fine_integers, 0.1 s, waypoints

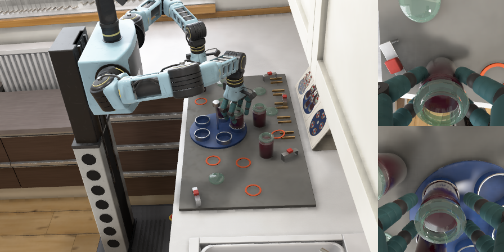R 468 -55 83, 0 0 -100, -67 -74 0, 50, tips 18 -33 131, 19 33 131, -19 33 131, -19 -33 131. L 324 238 66, 0 0 -100, 14 -99 0, 30, tips 19 23 131, 19 -23 131, -19 -25 131, -19 25 131. Base. Camera 456 -1433 1064, -10 80 -59, 99 5 -9
46792,-5470,8300,-29311,11259,-70,5015,1836,-3340,13114,1857,3295,13086,-1857,3320,13061,-1857,-3303,13081,32424,23777,6633,-31333,-2197,60,2988,1869,2341,13060,1857,-2267,13116,-1857,-2484,13070,-1857,2545,13103,0,0,0

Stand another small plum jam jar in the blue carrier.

46866,-5495,12372,-29323,11359,3,5134,1882,-3400,13070,1857,3289,13089,-1857,3403,13062,-1857,-3391,13084,32417,23779,7627,-31365,-2206,49,1502,1842,1576,12855,1857,-1077,12744,-1857,-1333,12765,-1857,1218,12732,4,15,-1
